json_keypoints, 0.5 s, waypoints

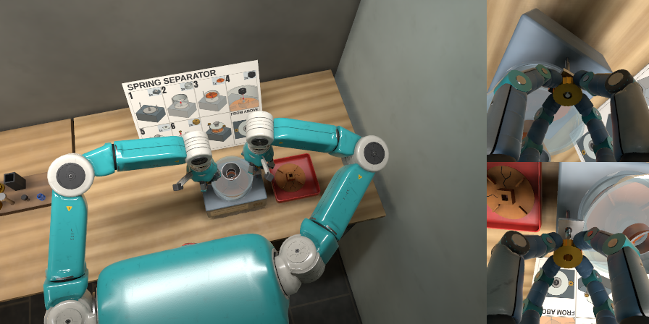R 362 -240 193, 0 0 -100, 64 77 0, 20, tips 0 -16 122, 16 0 123, 0 17 123, -17 0 123. L 360 -79 162, 0 0 -100, 19 98 0, 20, tips 0 16 123, 17 0 122, 0 -17 122, -17 0 122. Base. Camera -77 -110 1246, 39 -8 -92, -21 -98 -1
{"right": {"points": [361.8, -240.1, 312.8, 348.9, -255.5, 192.8, 374.6, -224.5, 192.8], "thumb": [0.0, -16.3, 122.2], "index": [16.2, 0.0, 122.9], "middle": [0.0, 17.3, 122.6], "ring": [-17.4, 0.0, 122.8]}, "left": {"points": [359.9, -79.6, 281.7, 364.0, -59.7, 161.7, 356.7, -98.6, 161.6], "thumb": [0.0, 16.1, 122.7], "index": [16.5, 0.0, 122.0], "middle": [0.0, -16.9, 122.4], "ring": [-16.7, 0.0, 122.1]}, "base": [0.0, 0.0, 0.000]}

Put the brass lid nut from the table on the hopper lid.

{"right": {"points": [361.8, -239.6, 300.1, 353.7, -249.5, 180.1, 369.5, -229.6, 180.1], "thumb": [0.0, -2.5, 114.5], "index": [-8.4, 0.0, 107.8], "middle": [0.0, -6.5, 108.8], "ring": [6.4, 0.0, 108.9]}, "left": {"points": [358.9, -79.9, 282.0, 361.7, -67.5, 162.1, 357.0, -91.9, 162.0], "thumb": [0.0, -5.1, 110.3], "index": [-10.5, -1.0, 105.0], "middle": [1.0, 13.5, 100.8], "ring": [11.3, -1.0, 103.1]}, "base": [0.1, 0.0, 0.000]}
